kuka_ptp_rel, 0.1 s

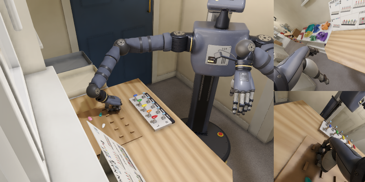R joints 89 75 -116 64 125 -97 -146, 363 -552 4, -1 2 -100, -61 79 2, 2, tips 18 34 106, 19 57 108, 6 44 66, -10 40 59, -21 40 54. L joints 82 15 -55 105 49 -115 66, 527 24 276, 0 0 -100, -100 0 0, 96, tips 15 12 123, 21 -106 124, 4 -106 125, -13 -107 122, -28 -104 102. Torso joints 631. Base. Camera 1306 -228 873, -79 -16 -59, -18 98 -2

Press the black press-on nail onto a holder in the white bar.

R: PTP_REL {A1 1.08, A2 0.74, A3 0.58, A4 0.96, A5 -0.68, A6 -1.03, A7 0.96}
R: GRIP(0.0)
R: SET_middle({middle_x 0.0, middle_y 1.0, middle_z -1.5})
R: SET_little({little_x -0.7, little_y 0.9, little_z -0.8})
L: PTP_REL {A1 -0.02, A2 0.09, A3 0.06, A4 0.16, A5 0.04, A6 -0.05, A7 0.04}
